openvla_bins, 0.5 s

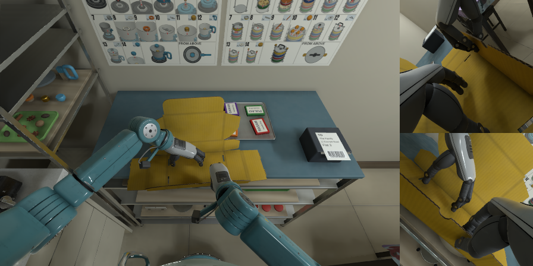R 49 159 612, -1 45 89, -8 -89 45, 0, tips 16 38 124, 21 49 125, 7 50 125. L -49 107 675, 0 56 83, -100 4 -3, 80, tips 16 -1 125, 21 -99 125, 5 -93 126. Base. Head 0 52. Camera 621, 0 -62 -79

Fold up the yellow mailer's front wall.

154 130 125 127 137 140 0 129 129 128 128 128 128 128 127 127 160 129 126 128 126 125 239 127 133 127 128 128 128 127 122 127 128 128 128 128 128
